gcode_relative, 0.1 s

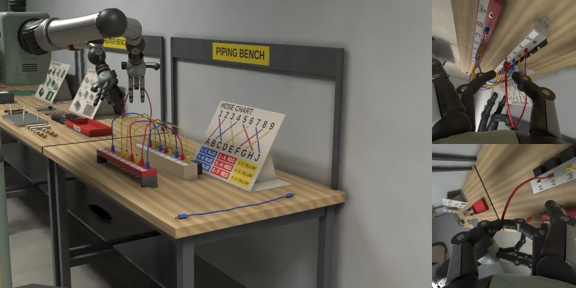R 482 -143 324, 28 61 -74, -31 -67 -67, 0, tips 0 -11 129, 23 77 145, 0 5 131, -23 78 145. L 415 -89 245, 14 -56 -82, 91 39 -11, 28, tips 0 24 145, 23 -103 129, 0 -22 146, -23 -103 129. Base. Camera -555 -2437 608, 52 83 -21, 85 -53 0

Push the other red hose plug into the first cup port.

T1 G91 G1 X0.0 Y0.0 Z0.0 A0.0 B0.0 C0.0 S0.3
T2 G91 G1 X2.8 Y-1.2 Z-2.6 A-0.9 B0.0 C-3.5 S27.9
